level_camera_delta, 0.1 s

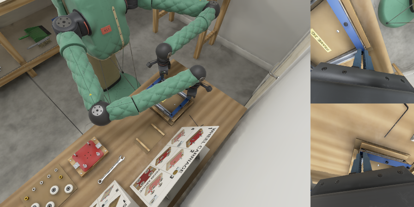R 217 904 565, 0 100 0, -22 0 -97, 7. L 56 905 715, 0 100 -1, -12 1 99, 7. Base. Camera 974, 1 87 49, 100 -2 0

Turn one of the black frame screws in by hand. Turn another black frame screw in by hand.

R501501499500556499497 L500500501501556500499 B500500500
